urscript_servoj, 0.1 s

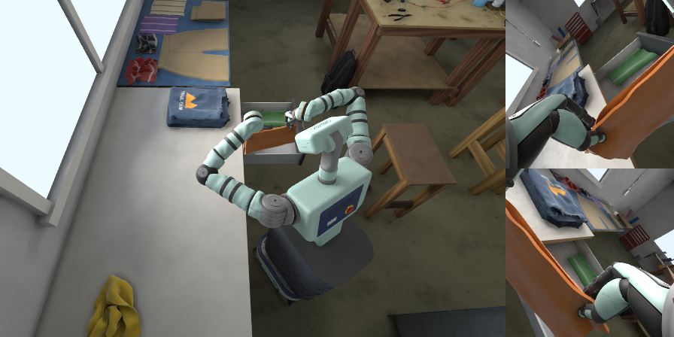R joints 109 66 -66 130 120 -123 143, 472 -133 965, -7 2 -100, 97 -25 -7, 5, tips 7 21 104, 18 37 104, 3 40 106. L joints 91 49 -43 114 107 -124 103, 529 72 967, -7 2 -100, -96 25 7, 2, tips 17 -24 105, 18 -39 105, 3 -37 105. Torso joints 133. Base. Camera -116 548 1932, 41 -34 -85, -56 -83 6
servoj([1.8980, 1.1541, -1.1482, 2.2623, 2.0909, -2.1503, 2.4929]) # right
rq_move(240) # right
set_thumb([0.007, 0.021, 0.104]) # right
set_index([0.018, 0.037, 0.104]) # right
set_middle([0.003, 0.040, 0.106]) # right
servoj([1.5813, 0.8507, -0.7560, 1.9873, 1.8746, -2.1583, 1.7991]) # left
rq_move(250) # left
set_thumb([0.017, -0.024, 0.105]) # left
set_index([0.018, -0.039, 0.105]) # left
set_middle([0.003, -0.037, 0.105]) # left
set_torso([0.133])
set_base([0.000, 0.000, 0.0000])

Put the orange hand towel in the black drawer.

servoj([1.8992, 1.1537, -1.1492, 2.2613, 2.0927, -2.1510, 2.4938]) # right
rq_move(255) # right
set_thumb([0.018, 0.062, 0.085]) # right
set_index([0.014, 0.016, 0.090]) # right
set_middle([0.005, 0.026, 0.097]) # right
servoj([1.5794, 0.8517, -0.7541, 1.9879, 1.8739, -2.1575, 1.7966]) # left
rq_move(255) # left
set_thumb([0.017, -0.063, 0.086]) # left
set_index([0.013, -0.016, 0.090]) # left
set_middle([0.005, -0.026, 0.098]) # left
set_base([-0.004, 0.014, -0.0915])
